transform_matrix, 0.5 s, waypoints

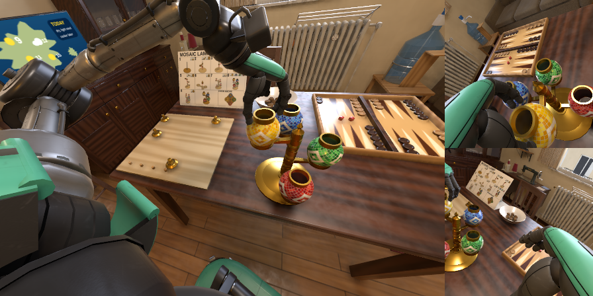R 512 -229 346, -10 37 -92, 73 66 19, 96, tips 15 -12 123, 21 106 124, 4 106 125, -13 107 122, -28 104 102. L 436 157 273, -2 -2 -100, -86 50 1, 62, tips 15 -8 125, 24 -85 126, 6 -85 125, -10 -40 62, -22 -40 56. Base. Head 35 37. Camera 155 50 473, 52 46 -72, 57 -81 -11
right matrix: -0.674 0.732 -0.098 0.512 0.658 0.655 0.371 -0.229 0.336 0.186 -0.923 0.346; gripper: 0.096; thumb: 0.015 -0.012 0.123; index: 0.021 0.106 0.124; middle: 0.004 0.106 0.125; ring: -0.013 0.107 0.122; little: -0.028 0.104 0.102
left matrix: -0.504 -0.863 -0.019 0.436 -0.863 0.504 -0.017 0.157 0.024 0.007 -1.000 0.273; gripper: 0.062; thumb: 0.015 -0.008 0.125; index: 0.024 -0.085 0.126; middle: 0.006 -0.085 0.125; ring: -0.010 -0.040 0.062; little: -0.022 -0.040 0.056
base: 0.000 0.000 0.000
head: 0.619 0.647

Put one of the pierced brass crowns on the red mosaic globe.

left matrix: -0.504 -0.863 -0.018 0.438 -0.863 0.504 -0.018 0.161 0.025 0.007 -1.000 0.286; thumb: 0.015 -0.007 0.125; index: 0.024 -0.086 0.126; middle: 0.007 -0.086 0.125; ring: -0.010 -0.040 0.065; little: -0.021 -0.040 0.059
